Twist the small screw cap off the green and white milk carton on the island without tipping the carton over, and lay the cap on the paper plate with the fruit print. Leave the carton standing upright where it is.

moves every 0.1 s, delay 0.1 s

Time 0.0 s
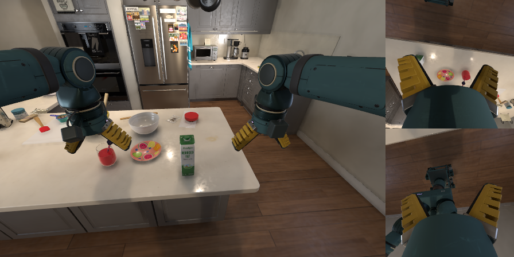C534 R545568332500600500600500508087e572518252 L442564326500600500400500492087e424518244

hold
R500497500 L500497500
R500490500e500491500 L500490500e500491500
R500482500e500482500 L500482500e500482500
R500476500e500477500 L500476500e500477500
R500476500e500478500 L500476500e500478500
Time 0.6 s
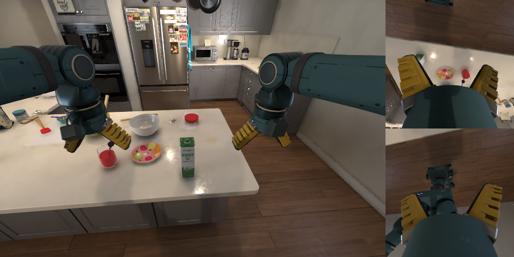C534 R545568332500600500600500508087e572519252 L442564327500600500400500492087e424519244

R500478500e500478500 L500478500e500478500
R500485500e500479500 L500485500e500479500
R500492500
hold
L500500500
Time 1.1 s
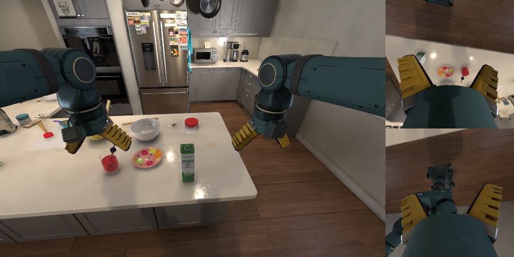C534 R545569332500600500600500508087e572517252 L442565327500600500400500492087e424517244

hold
hold
R498505501502500500500 L502500503500503500465
R495511504504500500500 L504502507500505500500
R491518506507500501500 L506503511500508500500
